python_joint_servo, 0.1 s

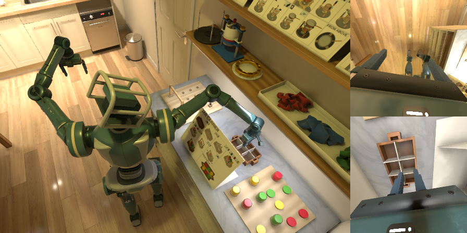R joints 108 58 93 81 77 73 23, -7 -715 142, 0 0 -100, -35 94 0, 26. L joints 114 35 -85 65 100 -115 33, 531 262 417, 0 0 -100, 0 -100 0, 110. Torso joints 473. Base. Camera -575 -127 1274, 60 -13 -79, -20 -98 1
right.servo_j([1.890, 1.019, 1.629, 1.408, 1.344, 1.277, 0.398])
right.gripper.move(0.026)
left.servo_j([1.983, 0.616, -1.483, 1.132, 1.753, -2.005, 0.572])
left.gripper.move(0.110)
torso.move(0.473)
base.move(0.000, 0.000, 0.000)

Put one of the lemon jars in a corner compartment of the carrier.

right.servo_j([1.889, 1.017, 1.630, 1.408, 1.344, 1.277, 0.399])
left.servo_j([1.982, 0.613, -1.484, 1.126, 1.752, -2.005, 0.568])
base.move(-0.061, -0.012, 0.024)
